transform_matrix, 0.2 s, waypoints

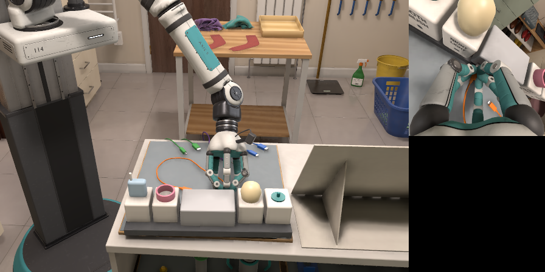R 754 144 914, 51 -49 -71, -82 -53 -22, 10, tips 0 -12 142, 9 -4 141, 4 8 141, -7 17 144, -15 -10 143. Base. Camera 1299 -414 1560, -64 56 -53, 67 75 0
matrix: 0.269 -0.817 0.511 0.754 -0.688 -0.534 -0.492 0.144 0.674 -0.219 -0.705 0.914; gripper: 0.010; thumb: 0.000 -0.012 0.142; index: 0.009 -0.004 0.141; middle: 0.004 0.008 0.141; ring: -0.007 0.017 0.144; little: -0.015 -0.010 0.143
base: 0.000 0.000 0.000

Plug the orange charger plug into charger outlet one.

matrix: 0.269 -0.817 0.510 0.755 -0.688 -0.534 -0.492 0.143 0.674 -0.219 -0.705 0.917; gripper: 0.000; thumb: 0.000 -0.010 0.141; index: 0.006 -0.002 0.139; middle: 0.003 0.004 0.139; ring: -0.006 0.008 0.139; little: -0.010 -0.003 0.139
